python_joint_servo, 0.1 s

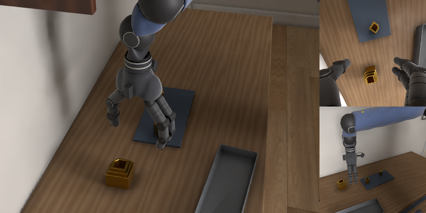R joints 130 23 -118 103 -71 33 11, 743 -74 104, 0 1 -100, -91 42 1, 117, tips 0 -73 177, 15 67 178, -15 67 178. Torso joints 370. Camera 635 784 833, 6 -79 -61, -100 -8 1
arm.servo_j([2.270, 0.404, -2.064, 1.790, -1.243, 0.578, 0.191])
arm.gripper.move(0.117)
arm.move_thumb(0.000, -0.073, 0.177)
arm.move_index(0.015, 0.067, 0.178)
arm.move_middle(-0.015, 0.067, 0.178)
torso.move(0.370)

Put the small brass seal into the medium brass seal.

arm.servo_j([2.279, 0.467, -2.057, 1.844, -1.264, 0.562, 0.328])
arm.gripper.move(0.101)
arm.move_thumb(0.000, -0.066, 0.177)
arm.move_index(0.015, 0.056, 0.178)
arm.move_middle(-0.015, 0.056, 0.178)
